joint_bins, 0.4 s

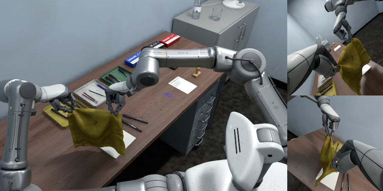R joints 127 11 -82 70 -67 50 -141, 410 363 271, -14 12 -98, 60 80 1, 0, tips 17 42 134, 19 58 134, 7 48 68, -11 47 60. L joints -5 85 50 101 129 -91 -31, 431 534 271, 16 -23 -96, -57 77 -29, 0, tips 18 -44 133, 18 -61 135, 7 -49 68, -11 -46 61. Torso joints 517. Camera -266 318 935, 75 -8 -65, -8 -100 3

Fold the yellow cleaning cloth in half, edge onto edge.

151 145 109 133 127 144 168 0 128 128 128 128 128 128 128 128 128 128 128 128 167 148 70 123 140 182 128 0 128 127 127 128 128 128 128 128 128 128 128 128 122
